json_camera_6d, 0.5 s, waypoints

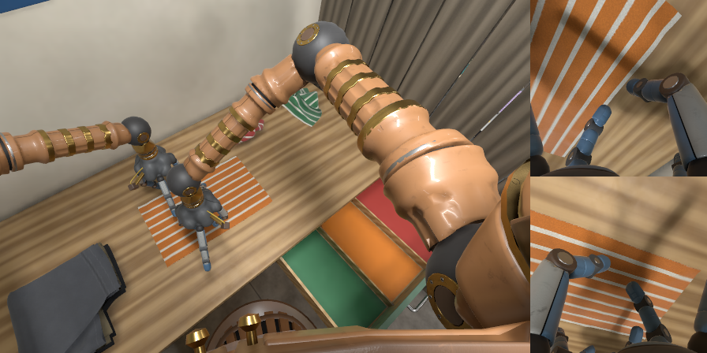R -198 161 875, 0 54 84, -99 14 -9, 38, tips 0 -29 179, 146 0 157, 0 29 178, -144 0 159. L -368 23 975, 0 54 84, -91 35 -23, 37, tips 0 28 179, 146 0 158, 0 -29 179, -146 0 157. Base. Head -15 57. Camera 1734, 0 -54 -84
{"right": {"position": [-0.198, 0.161, 0.875], "rotation": [0.169, 0.830, -0.532, -0.986, 0.144, -0.088], "gripper": 0.038, "thumb": [0.000, -0.029, 0.179], "index": [0.146, 0.000, 0.157], "middle": [0.000, 0.029, 0.178], "ring": [-0.144, 0.000, 0.159]}, "left": {"position": [-0.368, 0.023, 0.975], "rotation": [0.422, 0.765, -0.487, -0.907, 0.353, -0.230], "gripper": 0.037, "thumb": [0.000, 0.028, 0.179], "index": [0.146, 0.000, 0.158], "middle": [0.000, -0.029, 0.179], "ring": [-0.146, 0.000, 0.157]}, "base": [0.000, 0.000, 0.000], "head": [-0.261, 0.995]}

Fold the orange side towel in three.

{"right": {"position": [-0.225, 0.211, 0.913], "rotation": [0.357, 0.786, -0.505, -0.934, 0.301, -0.192], "gripper": 0.038, "thumb": [0.000, -0.029, 0.179], "index": [0.146, 0.000, 0.158], "middle": [0.000, 0.029, 0.178], "ring": [-0.147, 0.000, 0.157]}, "left": {"position": [-0.363, 0.052, 1.020], "rotation": [0.362, 0.786, -0.502, -0.932, 0.300, -0.203], "gripper": 0.037, "thumb": [0.000, 0.028, 0.179], "index": [0.146, 0.000, 0.158], "middle": [0.000, -0.029, 0.179], "ring": [-0.146, 0.000, 0.157]}, "base": [0.000, 0.000, 0.000], "head": [-0.262, 0.995]}
